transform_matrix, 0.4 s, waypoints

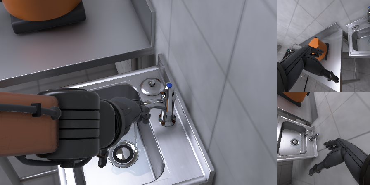R 416 -444 1203, 0 0 -100, 100 0 0, 81, tips 13 -10 103, 18 89 104, 3 90 105, -11 90 102. L 495 -1 1220, 0 0 -100, -100 0 0, 81, tips 13 10 103, 18 -89 104, 3 -89 105, -11 -90 102. Camera 150 -639 1732, 54 31 -78, 48 -88 -2
right matrix: 0.000 1.000 0.000 0.416 1.000 0.000 0.000 -0.444 0.000 0.000 -1.000 1.203; gripper: 0.081; thumb: 0.013 -0.010 0.103; index: 0.018 0.089 0.104; middle: 0.003 0.090 0.105; ring: -0.011 0.090 0.102
left matrix: 0.000 -1.000 0.000 0.495 -1.000 0.000 0.000 -0.001 0.000 0.000 -1.000 1.220; gripper: 0.081; thumb: 0.013 0.010 0.103; index: 0.018 -0.089 0.104; middle: 0.003 -0.089 0.105; ring: -0.011 -0.090 0.102

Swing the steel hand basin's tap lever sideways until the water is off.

right matrix: 0.044 0.999 -0.001 0.434 0.999 -0.044 0.001 -0.444 0.001 -0.001 -1.000 1.195
left matrix: 0.000 -1.000 0.000 0.496 -1.000 0.000 0.000 -0.001 0.000 0.000 -1.000 1.219
